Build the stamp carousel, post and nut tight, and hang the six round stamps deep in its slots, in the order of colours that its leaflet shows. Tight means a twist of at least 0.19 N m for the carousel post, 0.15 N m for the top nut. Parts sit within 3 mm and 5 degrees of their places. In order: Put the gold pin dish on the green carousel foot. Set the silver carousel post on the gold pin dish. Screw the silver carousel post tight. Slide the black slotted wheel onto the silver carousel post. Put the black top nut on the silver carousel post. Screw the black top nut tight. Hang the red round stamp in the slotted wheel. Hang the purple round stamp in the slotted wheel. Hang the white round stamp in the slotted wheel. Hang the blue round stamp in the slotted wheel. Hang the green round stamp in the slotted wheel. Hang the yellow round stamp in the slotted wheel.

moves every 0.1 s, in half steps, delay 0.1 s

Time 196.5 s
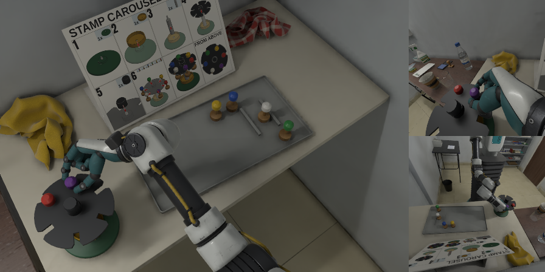C558 R433683338444559442428500569021t517522624i516570625m507545564r490543557l478541552e521663282

Rt497489500i499511499m499500506r500499503l501499505
Rt496492500i500502500m499500506r500501504l501499504
Rt495494500i500496501
Ri500495501r500500503l500499502
Rt494497501r500500502
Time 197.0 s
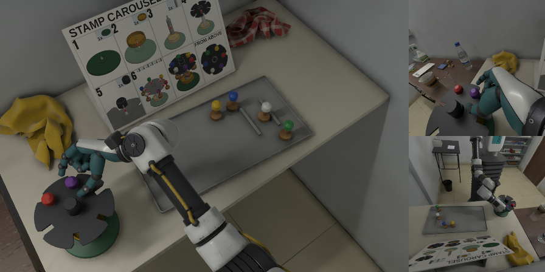C558 R433683338444559442428500569035t518511624i515580625m506544573r490541563l479539558e521662282

Rt494499500l500500501
Rt493500500i500499500m500500501r500499501
Rt493500500r500499501
Rt493501500
Rt492501500
Rt492502500
hold
Rt492502499
Rt492503499
Rt491503499
hold
Rt491504499
hold
Rt491504499
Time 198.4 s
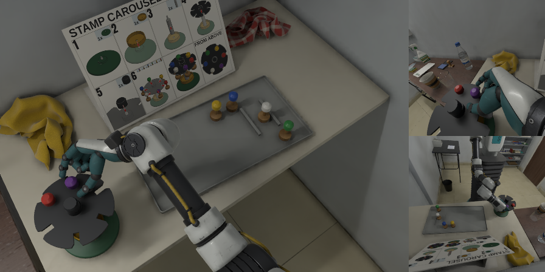C558 R433683338444559441428500569032t516513625i515578625m506544574r490540566l478539559e521662282

Rt491505499
hold
R505494504
R512474511t491505498
R528464524503502501500t492504498
R551466536501506502500t500501500
R575482543500512500500t506499501
R591498545502518499500t507498501
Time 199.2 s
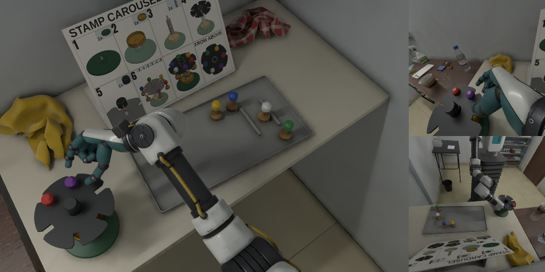C558 R438678343443559443429500571027t507519623i515578625m506544574r490540566l478539559e526662286

R597508543502520499500t505498501
R601514545501520497500
R601516545499520498500
R599516547500522500500
R598516545502522499500
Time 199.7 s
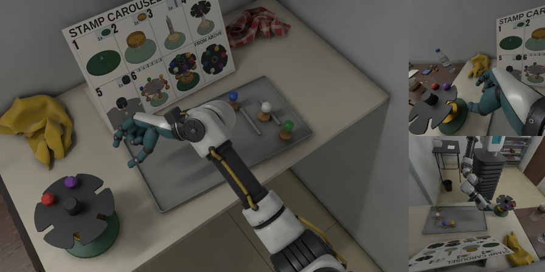C558 R462680355435560453442501581030t514516625i515578625m506544574r490540566l478539559e548663289

R600512544502520499500
R600510544502520499500
R598510545501520497500
R598510545501522497500
R598510545500522500500
